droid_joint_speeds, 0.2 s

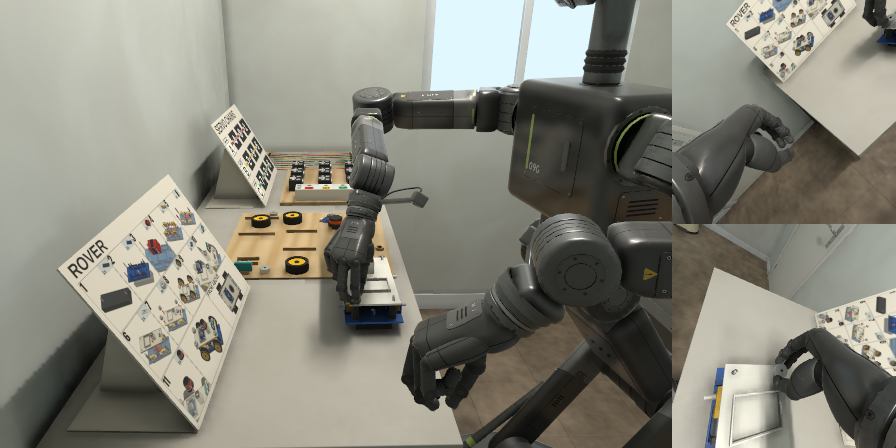R joints 89 28 -104 105 63 -45 37, 443 18 84, -1 0 -100, 61 80 -1, 16, tips 15 31 124, 24 62 126, 6 63 126, -10 42 56, -22 41 51. L joints 116 85 -120 111 90 -47 0, 429 383 151, 0 0 -100, -91 42 0, 5, tips 15 -37 124, 24 -56 125, 6 -57 125, -10 -40 66, -22 -39 60. Torso joints 338. Base. Camera 641 809 551, -18 -91 -38, -98 20 0

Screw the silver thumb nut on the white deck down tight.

[-0.21, -0.26, 0.21, 0.24, -0.95, -1.24, 2.03, 0.99, 0.000, 0.000, 0.000, 0.000, 0.000, 0.000, 0.000, 0.000, 0.000, 0.000, 0.000, 0.000, 0.000, 0.000, 0.000, 0.00, 0.00, 0.00, 0.00, 0.00, 0.00, 0.00, 0.95, 0.000, 0.000, 0.000, 0.000, 0.000, 0.000, 0.000, 0.000, 0.000, 0.000, 0.000, 0.000, 0.000, 0.000, 0.000, 0.000, 0.000, 0.000, 0.00]
